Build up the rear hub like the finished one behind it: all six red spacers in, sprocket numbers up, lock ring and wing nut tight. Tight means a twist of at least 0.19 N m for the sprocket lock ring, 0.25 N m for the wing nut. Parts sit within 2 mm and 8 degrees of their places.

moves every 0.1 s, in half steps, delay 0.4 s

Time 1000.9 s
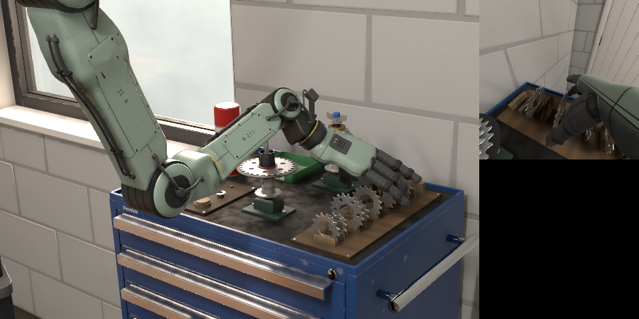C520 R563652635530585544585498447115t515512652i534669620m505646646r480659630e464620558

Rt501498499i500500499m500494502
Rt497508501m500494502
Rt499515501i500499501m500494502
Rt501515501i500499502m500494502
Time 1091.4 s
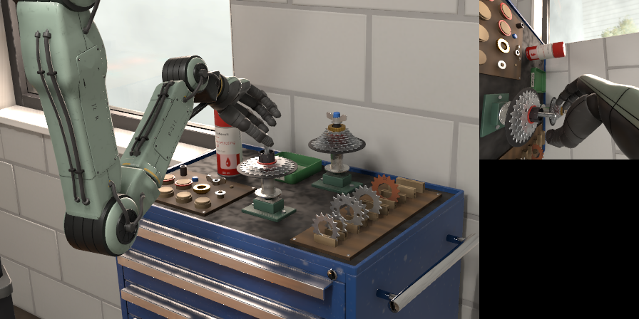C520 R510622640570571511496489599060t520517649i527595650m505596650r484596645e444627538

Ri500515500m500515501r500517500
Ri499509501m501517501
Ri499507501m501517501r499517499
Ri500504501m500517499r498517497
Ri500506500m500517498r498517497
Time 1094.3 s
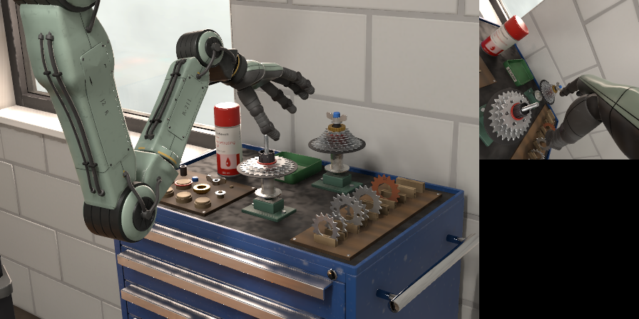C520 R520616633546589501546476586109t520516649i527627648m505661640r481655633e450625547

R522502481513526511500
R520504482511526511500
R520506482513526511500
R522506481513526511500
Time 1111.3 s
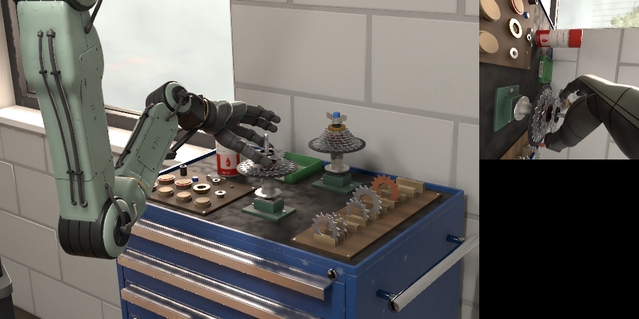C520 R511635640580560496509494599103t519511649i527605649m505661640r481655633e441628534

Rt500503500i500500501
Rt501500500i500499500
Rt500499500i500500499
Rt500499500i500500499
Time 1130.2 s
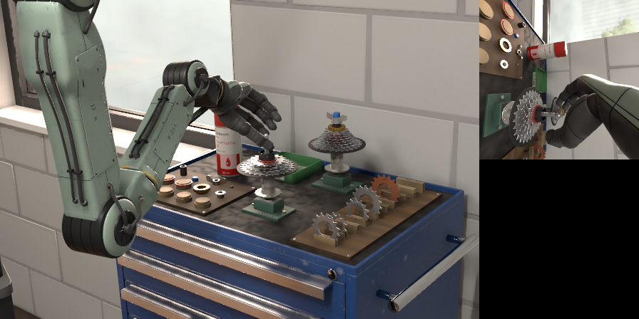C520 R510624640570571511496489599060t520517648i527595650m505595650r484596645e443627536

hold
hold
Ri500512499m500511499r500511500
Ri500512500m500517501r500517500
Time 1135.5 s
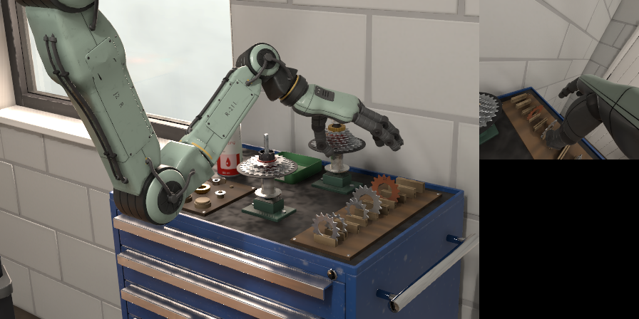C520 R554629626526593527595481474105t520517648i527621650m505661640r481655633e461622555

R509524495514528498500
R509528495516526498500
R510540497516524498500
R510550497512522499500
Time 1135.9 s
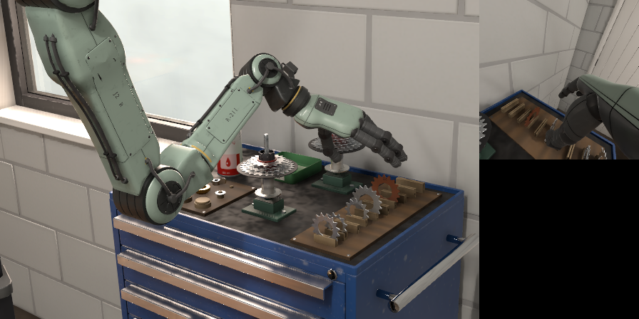C520 R556633625532589532588485454105t520517648i527621650m505661640r481655633e461622555

R506550499506514501500
R502544500
R500532500500500500500
R498522498
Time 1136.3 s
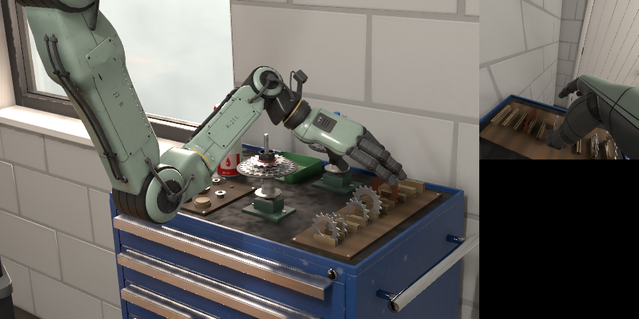C520 R559640624540585535576491436105t520517648i527621650m505661640r481655633e461622556

R498512498
hold
hold
R500500500
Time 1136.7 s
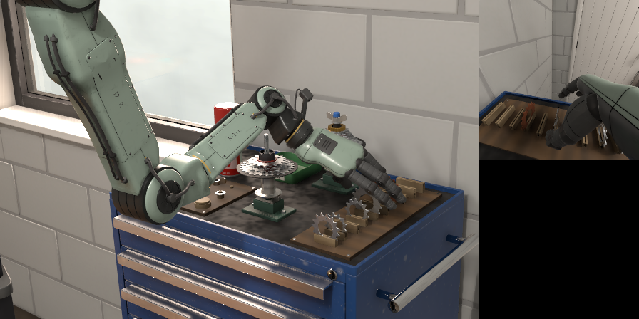C520 R560649624542584535572493431105t520517648i527621650m505661640r481655633e460622556

R500504500
R500508500
R498510498
R498510498
R498510500
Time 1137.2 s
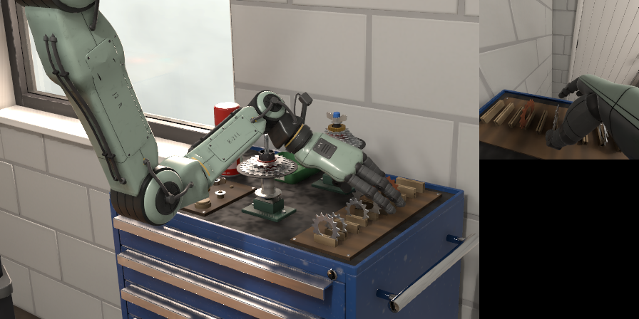C520 R560651624542584535572493431105t520517648i527621650m505661640r481655633e460622555

R500510500
R500512500
R500512500
R500510500
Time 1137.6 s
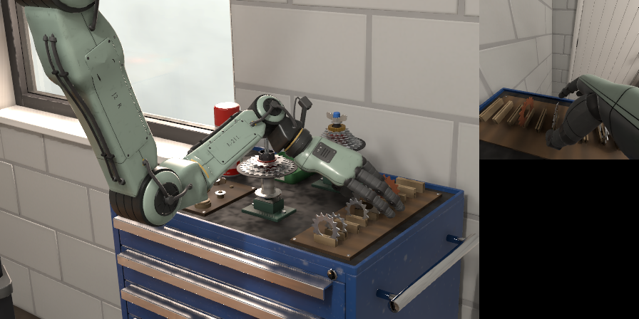C520 R559653624542584535572493431105t520517648i527621650m505661640r481655633e460622555

R502510498
R505510495
R505506495
R505502495
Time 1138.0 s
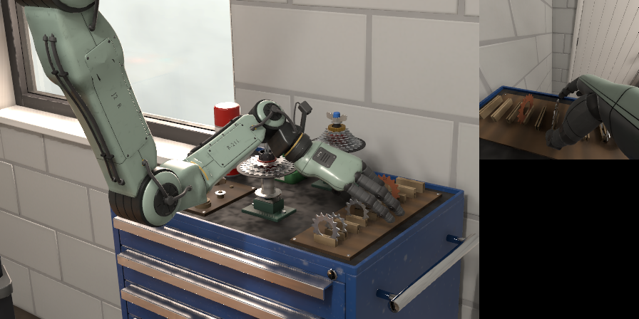C520 R559656624542584535572493431105t520517648i527621650m505661640r481655633e459622554

hold
hold
hold
Ri500493501
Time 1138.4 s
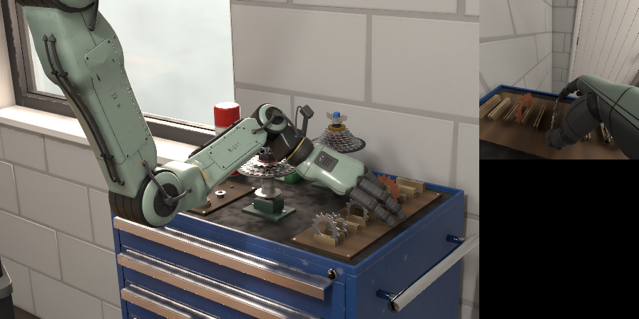C520 R560658623542584535572493431105t519516648i527621650m505661640r481655633e459622554

Ri500492501
Ri500492501
Ri500493500
Ri500494500
Ri500494500
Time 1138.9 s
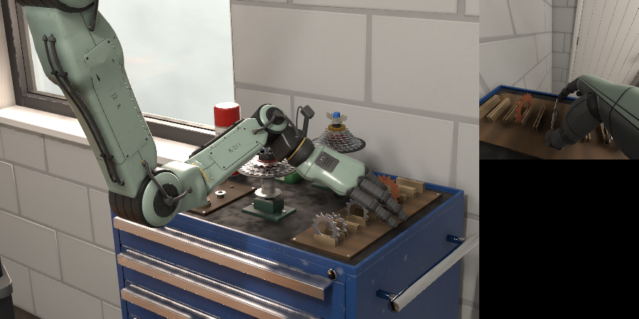C520 R560658623542584535572493431103t519516648i527615651m505661640r481655633e459622554

Ri500494499
hold
Ri500496499
Ri500495499
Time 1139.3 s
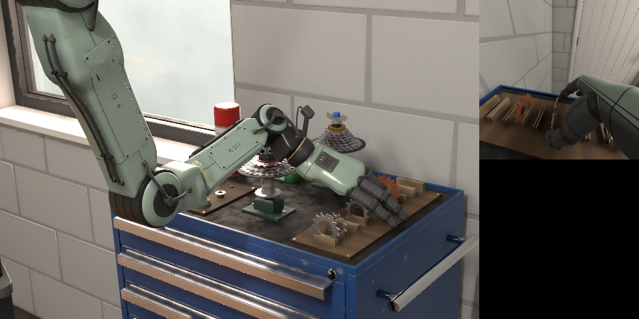C520 R560658623542584535572493431099t519516649i527607651m505661640r481655633e459622554

Ri500494500
hold
Ri499495501
R502496500i499497501
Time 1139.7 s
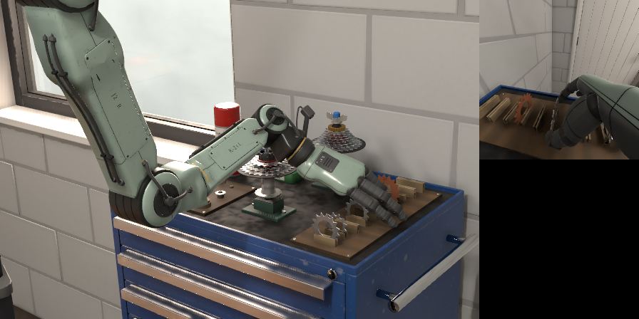C520 R560658623542584535572493431098t519515649i527603650m505661640r481655633e459622554

R504494500
R502492500
R502490500
R500490500
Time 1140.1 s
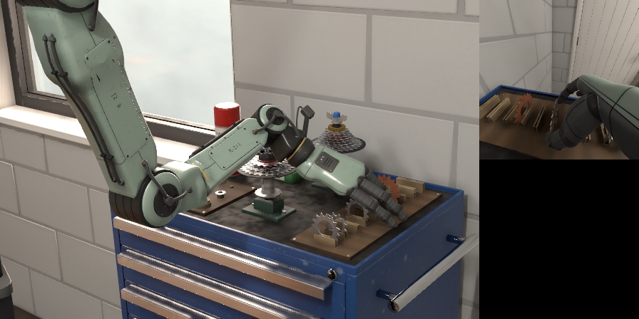C520 R561658623542584535572493431098t519514649i527600650m505661640r481655633e459622554

R500492500
R500492500
R500492500
R500492500
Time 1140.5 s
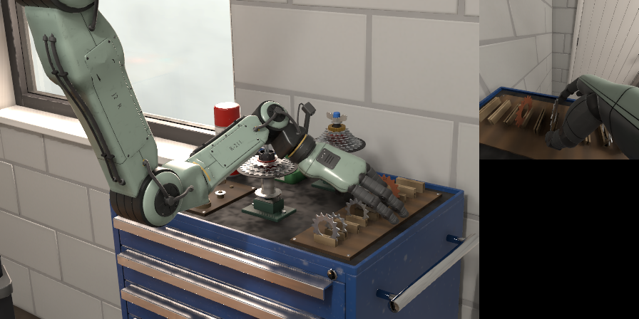C520 R561656623542584535572493431098t519514649i526601651m505661640r481655633e460622554

R502492500
hold
hold
hold
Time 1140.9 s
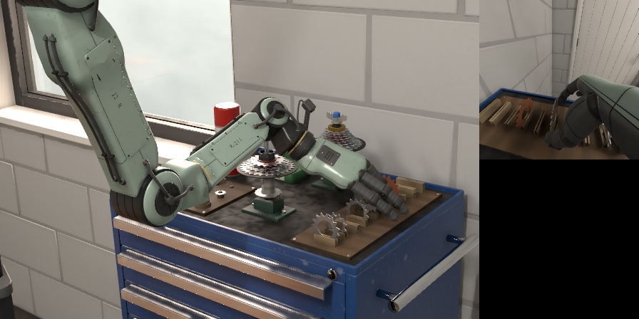C520 R561654623542584535572493431098t519514649i527601651m505661640r481655633e460622554

hold
R500504498
R500508498
R500508500
R500506500
R498506500
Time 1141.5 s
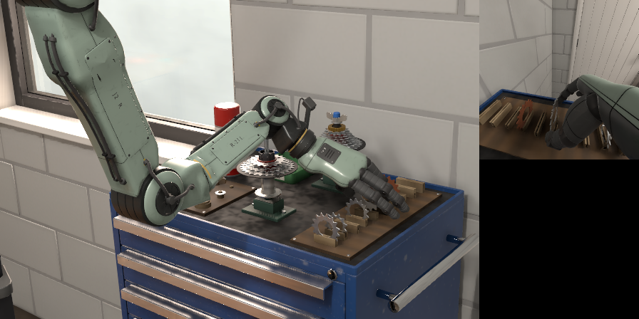C520 R561653623542584535572493431098t519514649i527601651m505661640r481655633e460622555

R498508498
R500508498
R500506500
R498506500
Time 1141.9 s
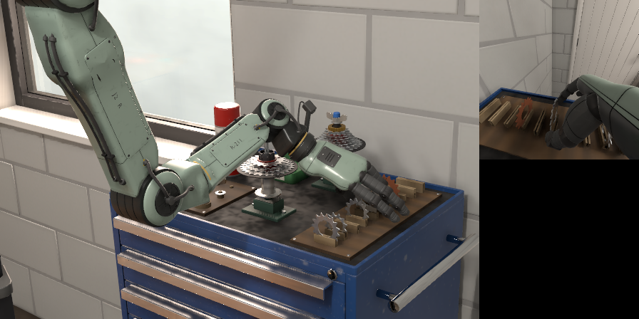C520 R561655623542584535572493431098t519514649i527601651m505661640r481655633e460622554

R498506500
hold
hold
hold
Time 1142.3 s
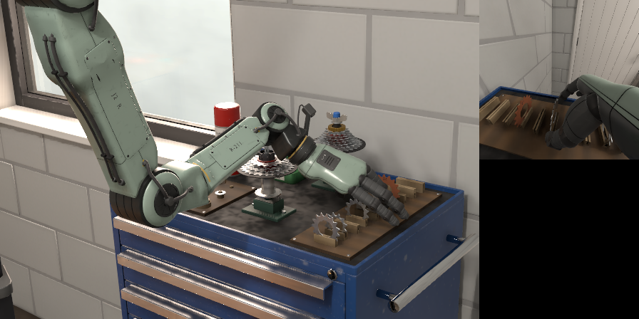C520 R561657623542584535572493431098t519514649i527601651m505661640r481655633e460622554

Rt501500500i500511500
Rt501500500i500515499
Rt499500500i500516498
Rt499500500i500505499
Ri500497501
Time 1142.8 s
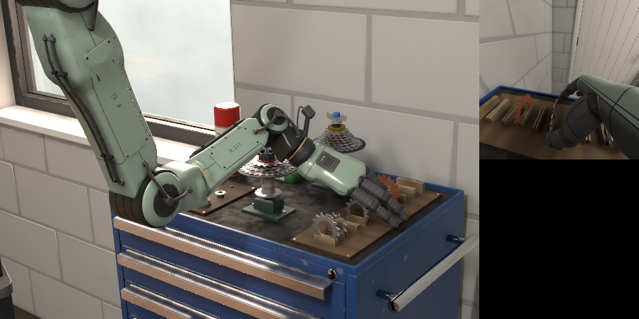C520 R561657623542584535572493431098t519514649i527601651m505661640r481655633e460622554

Ri500495501
Ri500496501
hold
hold
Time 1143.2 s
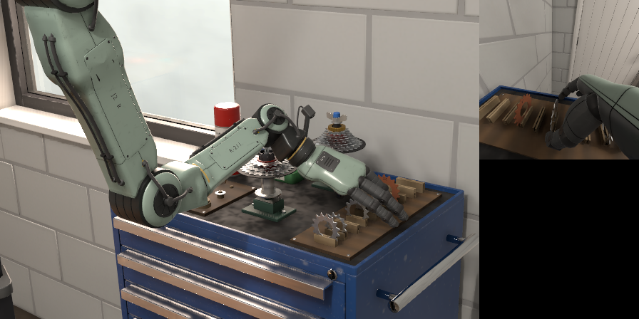C520 R561657623542584535572493431107t519513649i527617649m505661640r481655633e460622554

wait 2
R498502502
R500502504
R502502502
R504502500
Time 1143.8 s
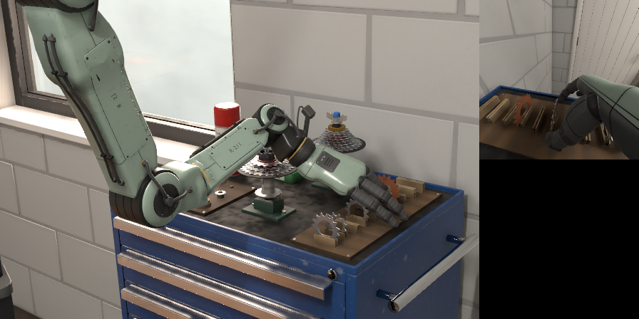C520 R561657623542584535572493431104t519513649i526611651m505661640r481655633e460622554

hold
hold
hold
Ri501491500
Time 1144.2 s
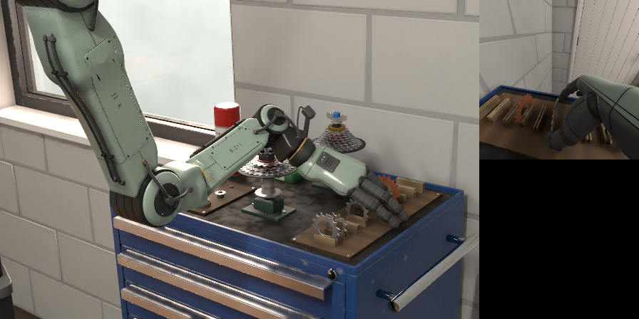C520 R561658623542584535572493431103t519514649i526611651m505661640r481655633e460622554

hold
Ri500491500
Ri500493499
hold
Ri500494499
Ri500492499
